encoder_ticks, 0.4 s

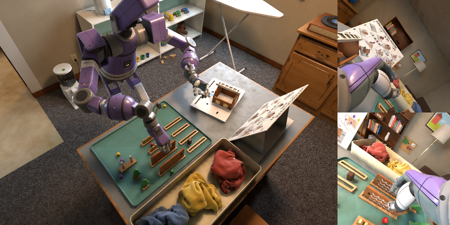R joints 103 39 -72 84 -127 68 -137, 659 -170 933, 0 0 -100, 100 6 0, 26, tips 15 26 124, 23 67 125, 6 67 125, -10 40 66. L joints 37 57 -30 123 148 25 -7, 546 164 995, 57 -82 0, -82 -57 0, 26, tips 15 -26 124, 23 -67 125, 6 -67 125, -10 -40 66. Torso joints 401. Base. Camera 1111 -478 1816, -52 40 -76, 61 79 -1
3221,2487,1227,3004,600,2822,487,26,15,26,124,23,67,125,6,67,125,-10,40,66,2467,2692,1704,3444,3727,2337,1974,26,15,-26,124,23,-67,125,6,-67,125,-10,-40,66,401,0,0,2048

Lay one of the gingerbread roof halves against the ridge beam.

3208,2486,1222,3002,590,2809,492,22,16,30,123,23,66,125,6,65,124,-11,40,66,2468,2692,1703,3444,3727,2338,1973,26,15,-26,124,23,-67,125,6,-67,125,-10,-40,67,401,0,0,2048
